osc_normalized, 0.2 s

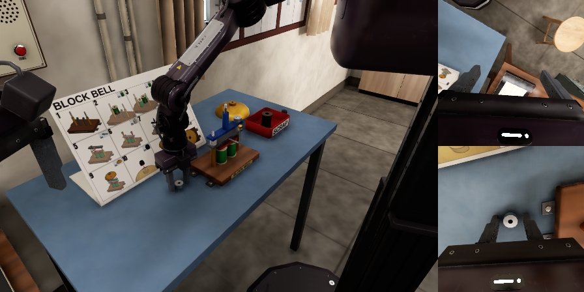R 477 10 836, 0 0 -100, -50 -87 0, 43. L 450 441 1158, 0 0 -100, 0 100 0, 110. Base. Camera 180 572 1382, 25 -79 -56, -96 -29 0

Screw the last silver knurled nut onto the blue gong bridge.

[-0.002, -0.002, -0.001, 0.000, 0.000, 0.000, 0.72, 0.000, 0.000, 0.000, 0.000, 0.000, 0.000, -1.00, 0.000, 0.000, 0.000]
